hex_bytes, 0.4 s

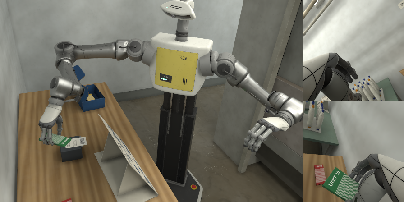R -392 716 877, 0 100 -1, -32 -1 -95, 50, tips 13 14 134, 26 81 135, 7 81 135, -11 47 60. L 382 568 691, -52 77 -37, 62 64 44, 34, tips 15 -26 134, 25 -76 136, 6 -76 135, -11 -76 131. Base. Camera 1009, 2 50 87, 100 -5 0

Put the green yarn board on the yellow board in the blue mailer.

8D27386D47F78165A1A92800800800800800800800800800800800800800800800800800800AB3800800800800800800800800800800800800800800800
